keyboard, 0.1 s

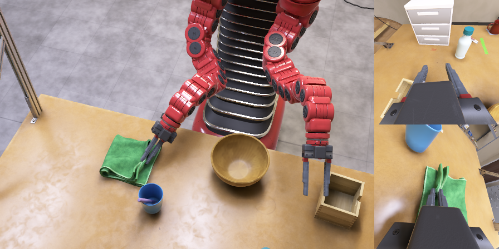R -151 1374 856, -56 60 -57, -82 -53 24, 7. L 371 1208 639, -4 57 -82, -100 0 5, 47. Camera 1409, 0 81 59, 100 0 0

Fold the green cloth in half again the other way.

R> d2 s1 x3
